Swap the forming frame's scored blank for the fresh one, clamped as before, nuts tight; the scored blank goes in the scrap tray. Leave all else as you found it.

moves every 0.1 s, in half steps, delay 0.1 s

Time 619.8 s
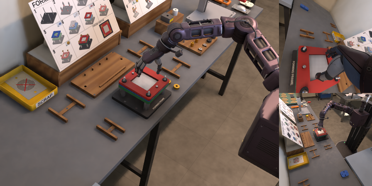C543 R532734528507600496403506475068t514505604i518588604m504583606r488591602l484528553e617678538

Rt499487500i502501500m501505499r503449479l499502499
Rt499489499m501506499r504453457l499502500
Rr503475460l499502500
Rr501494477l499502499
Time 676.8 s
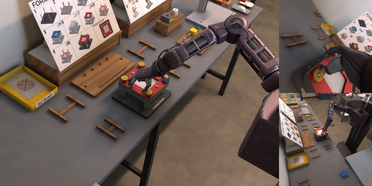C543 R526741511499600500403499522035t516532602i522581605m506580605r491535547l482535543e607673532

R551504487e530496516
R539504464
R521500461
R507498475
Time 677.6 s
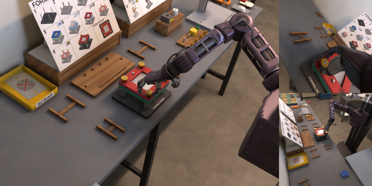C543 R533741506499600500402499522044t512523604i522581605m506580605r491535547l482535543e610672534

R497496496t501491500i498488500m499488500r500499508l500498507
R496494499500494500500
R496496499500466498500i498488500m500488500
R500498498500436498500t500501500i499501500m500501500
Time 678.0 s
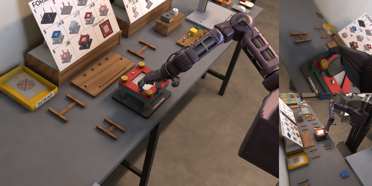C543 R533741506500600500401500513041t513515604i520569605m505568605r491534555l482533549e611672534

R500498498500422500500t500499500i500501500m500502500
R500498498500420502500t500506499i500495499m500496499
R498498498500420502500t501519495i499486498m500486497r500500498l500500499e507578523
R500500500500412500500t503532489i499481497m499481495l501500498
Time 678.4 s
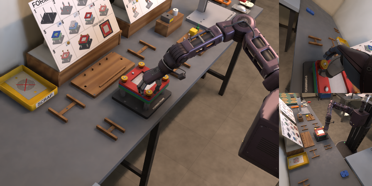C543 R532741506500600500408500460030t513521603i520563605m505563604r491534555l482533549e614680538

R502500500500412500500t499492501i500501501m500501501r500500501l500500501
R497498496500440502500t497487502i501507501m500507502r500500501
Rt495484502i500507501m501507502
Rt498493501i500503500m500503501r500500501
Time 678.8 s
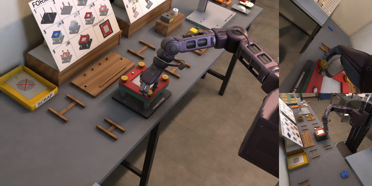C543 R532741506500600500432500427038t513514605i520564605m505565605r491534555l482533550e611690538

Rt500499500
Rt500504500i500499500m500499500
Rt500513500i500489500m500489500
Rt501511499i500496500m500495499r500500499l501500499
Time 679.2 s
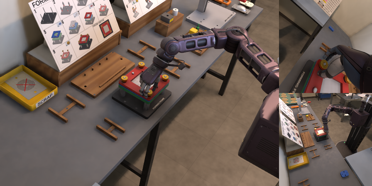C543 R532741507500600500432500427034t512516605i520562605m505563606r491534556l482533550e611690538

Rt500505500i500496500m500495500r500499500l501500500
Rt501505499i500497500m500497499
Rt502518495i499489498m500490497r500500498l500500499
Rt503531487i498484495m499484494l500500498
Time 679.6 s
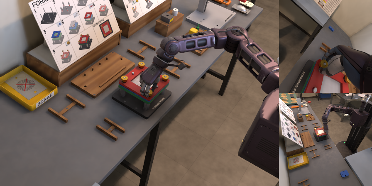C543 R532741507500600500432500427022t513523604i520556605m505558605r491533555l482533550e611690538

Rt504534484i498484494m499483493
Rt504534483i498483494m500482492r500500498l501500498
R499498496500520500500r500500498l501500498
R499498496500556500500r500500498e521456505
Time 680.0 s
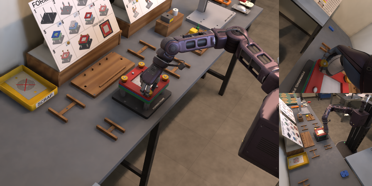C543 R532741507500600500428500430019t513524604i521555605m506556605r491534552l482533547e612689538

R501498496502580500500t503531486i497485495m498484494r500500498l500500498
R502498498500584500500t505527489i497489496m498486495r500500498
R500498498500580500500t507521493i497492498m498489496r500500498l500500498e495426478
R500498500498582500500t508515496i497495499m500491497r500501498
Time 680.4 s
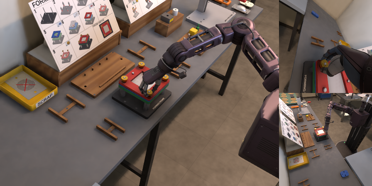C543 R533741506500600500403500477019t509524604i521554605m505557605r492534550l482533545e613675536

R500498500500588500500t508511497i498496499m500493498r500501498l500501498
R500498500500596500500t508507499i498497499m500495498r500501498e466482474
R500498500500606500500m500493498r500501499
R500498498500610502500t507512497i498492498m500492497l500501500
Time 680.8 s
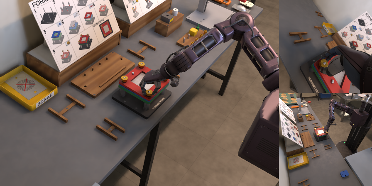C543 R533741507501600500408501540021t511523604i520557606m505556605r492535548l482534543e607670531

R499498494500580502500t508521492i498487496m500490496r500501500e450494462
R499498494500538500500t506527489i498484495m499489496
Rr500501499
R499498496500502500500t508528489i497484495m499487495l500500499
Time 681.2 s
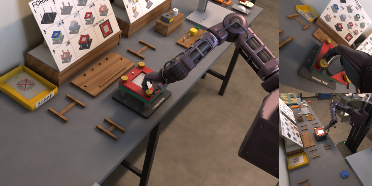C543 R533741507500600500428500570019t511524604i521556605m505555605r492536548l482535544e601670527

Rt508526490i497485495m500489495
Rt508523492i497487496m500491497
Rt505514496i499492498m500494498
Rt501503500i500499500m500499500
Rt500498500i500502500m500501500l500500501
Rt500497500i500504500m500503500
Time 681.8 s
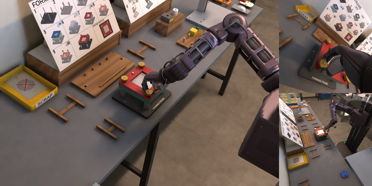C543 R532741507499600500428499570021t510522605i521557606m505555605r492536547l481535543e601670526

Rt501492500i500507500m500507500r500500501
R501500496t502491500i500508500m500510500l500500501
Rt502494500i499505500m500507500r500498505l501498503
Ri499501500m500503500r500499503l501499503
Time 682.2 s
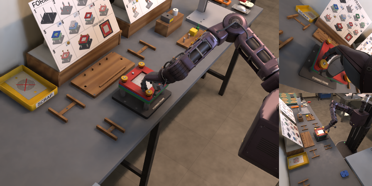C543 R532741506499600500428500570039t512514605i520565606m505565605r492535549l481534544e601670526

Rt501500500r500499506l501499504
Rm500499500r500499504
R500488500l500499503
R499464508500498500500
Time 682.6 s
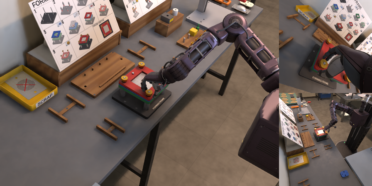C543 R533740507500600500428500570038t512514605i520564606m505565605r492534555l482533549e601669526

R495452525500486500500r500500501
R490466556500458500500
R485486583500434498500
R483498597500426498500e561528546
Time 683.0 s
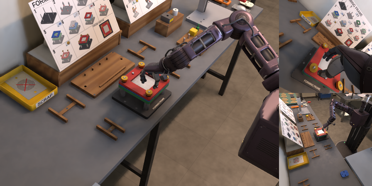C543 R531734517501600500413501550038t512514605i520564606m505564605r492534555l482532550e610669532

R481500596500428500500e543534534
R480498592500432502500e526546527
R482498587501436504500e511564523
R483500585502436502500e494580513
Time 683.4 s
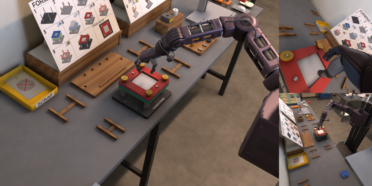C543 R527733536501600499400501505038t512514605i520564606m505564605r492534555l482532550e616678538

R485506585502436502500
R489520566500446502500
R493538535500470502500
R497540510
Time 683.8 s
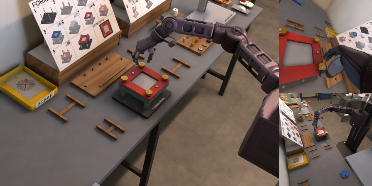C543 R525736549500600499404500471038t512514605i520564606m505564605r492534555l482532550e610689537

R500522500
R502506500
hold
hold
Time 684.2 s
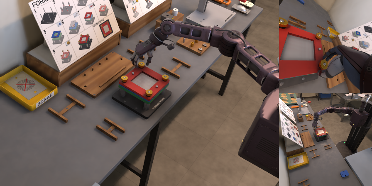C543 R525741550500600499405500470038t512514605i520564606m505564605r492534555l482532550e608693536

Rt500505500i500494500m500495500
Rt500511500
Rt500505500i500493500m500495500
Rt500505500i500494500m500495500
Rt500500499m500495500
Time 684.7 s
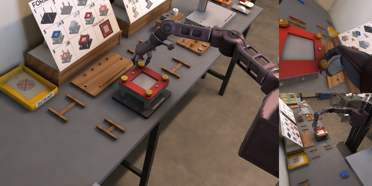C543 R525741550500600500405500470025t513521605i520558606m505559605r492534555l482532550e608693536

Rt501512497i499493498m500495498r500500499
Rt502522493i499489496m500491496r500500497l501500498
Rt503527490i498487495m500489495
R502498498502502500500
R500496498502532500500t502527489i498486495m499488495r500500498l501500498e515472508
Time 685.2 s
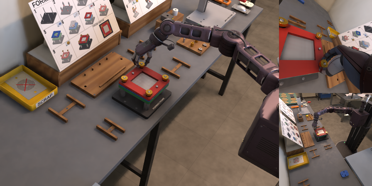C543 R525741550500600500404500470020t513523604i520555605m505556605r492534553l483532548e608693537

R498496498502566500500t502527489i498485495m499487495r500500498
R500496498500586502500t503530487m499487494r500500498l500500498
R500496498500590502500t503532486i498483494m500485494r500500498l500500498
R500498498500592502500t503531486i498484494m500486494r500500498e490450487
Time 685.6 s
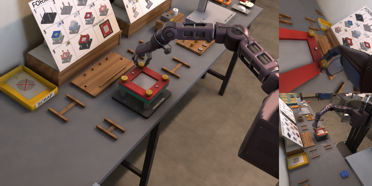C543 R524741550500600501401500514019t513524604i520555605m505556605r492533551l483533546e612682537

R500498498500598500500t503529488i498485495r500500498l500501498e475472481
R500498500500608502500t503525490i497488496m499488495
R500498500500616502500t503521493i497490497m499490496r499501499
R500496500500614502500t503518495i498492498m499492497l500501499
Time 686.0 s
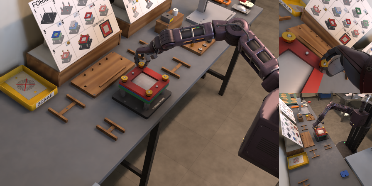C543 R524741549500600500433500574019t511523604i521554605m505557605r492533549l482533544e604678532

R502496500500582502500t504516495r500501499e442498458
R502496498502538500500t505515496i498493498m500493498r500501499
Rt507513496i498495498m500494498r500501499l500501499
Rt507515496i498493498
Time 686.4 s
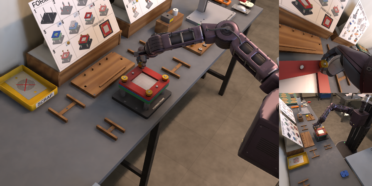C543 R524741550500600501473499596020t509523604i521554605m505556605r492535548l482534543e597678526

Rt507517495i498492497m500492497r500501499
R502498498t504512497i499494498m500495498r500501500
Rt500502500i500499500m500499500r500500501
Rt499498500i500502500m500502500r500499500
Rt500496500i499504500m500504500r500499500
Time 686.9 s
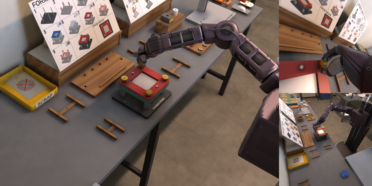C543 R524741550500600501473499596022t510522605i521555606m505556605r492535547l482535542e597678526

Rt500493500i499509500m500509500r500499501l500499501
Rt502493500i499510500m500507500l500499503
Rt502495500i500506500r500499505l501498504
Rt502498500i500501500l501499504
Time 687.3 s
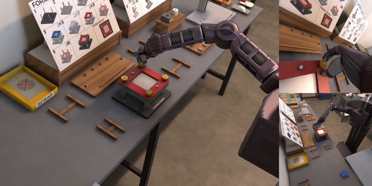C543 R524741550500600501473499596037t511515604i520565606m505564605r492534548l482534544e597678526

hold
Rr500500502
R499488496500498500500r500500502l500500501
R495464491500496500500l500500501
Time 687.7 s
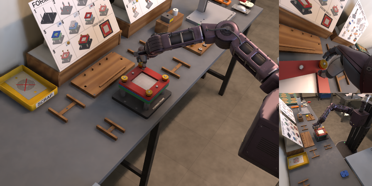C543 R524741550500600501473499596039t512514604i520565606m505565605r492534553l482533547e597677526

R489450481500480500500r500500502l500500501
R481464468500448500500l500500501
R476486459500420500500l500500502
R471498453500406500500e530506524
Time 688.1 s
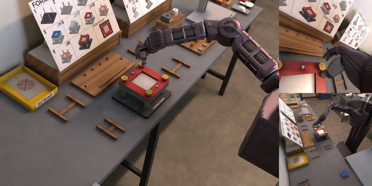C543 R522734545500600501451500587039t512514604i520565606m505565605r492533555l482533549e601675528

R467500448500404500500e519512518
R466498446500404500500e508522513
R466498446500402500500
R466500446498402500500
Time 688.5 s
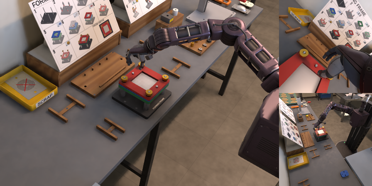C543 R516734537501600501412500547039t512514604i520565606m505565605r492534555l482533550e603677531

R467502448498404500500
R469506452500408500500
R474514461500424502500
R484534474498454502500
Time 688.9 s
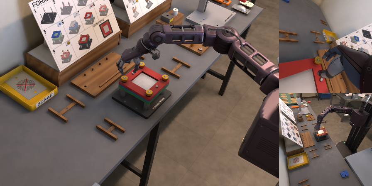C543 R508734526501600501403501475039t512514604i520565606m505565605r492534555l482533550e595690527

R494542487
R499530494
hold
hold
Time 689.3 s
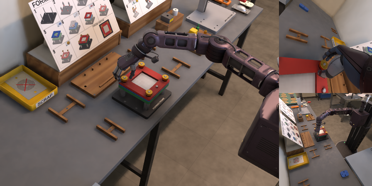C543 R507741524500600500407500463039t512514604i520565606m505565605r492534555l482533550e593694526

hold
Rt501510500i500494500m500491500
Rt501511500m500489500
Rt500505500i500494500m500495500
Rt500499500i500494500m500496500
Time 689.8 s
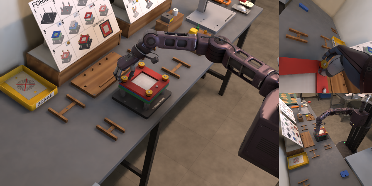C543 R507741524500600500407500463025t513521605i520559606m505557605r492534555l482533550e593694526

Rt501511497i499494499m500495498l500500499
Rt502525491i498489496m500489495r500500498l500500498
Rt503531487i498487495m500486493
Rr500500497l501500498
R500498498502514500500t502529488i498487496m499485494l501501498
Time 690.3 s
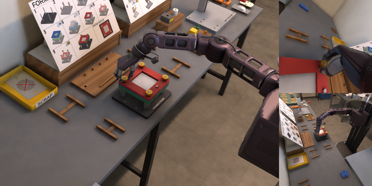C543 R507741524500600500407500463019t514523604i520555605m506556605r492533553l482533548e593694526

R500496500502548500500r500500498e518464514
R500496500502576500500t502531486i498486495m499484493r500500498l500500498
R500496500500590500500r500500498l500500498
R500498500500594500500
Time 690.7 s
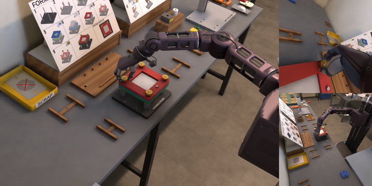C543 R507741524501600501400501498019t514524604i520554605m505556605r492533551l482534546e596686527

R500498500500598502500t502528488i498487495m499485493r500500498l500500498e475446463
R500496500500604502500t501526490i498489496m499486494
R502496500500612502500t501524491i498490497m499487495r500501498l500501498e452494446
R502496500500618502500t501523492i498491497
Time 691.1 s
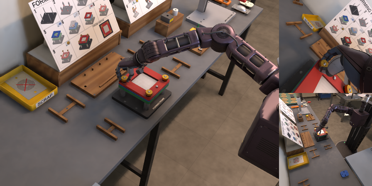C543 R507741524501600500422500562019t513523604i521554605m506556605r492533549l482534544e589679518

R502498500500600502500t501521492m499488495e444512427
R504496497502558500500t500520493i498492497m499489495r499501499
R504496497502520500500m499489496
Rt501524491i498489497m499486494r499501500
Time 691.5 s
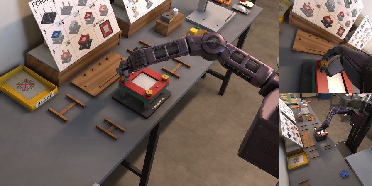C543 R506741524500600501466499594020t513523604i520555605m506556605r492535547l482535543e581680509

Rt503531486i498486495m499483492r500501500
Rt502528488i498487495m499485493
Rt500512497i499495499m500493498
Rt500499500i500501500m500501500r500499500
Rt500497500i500503500m500503500
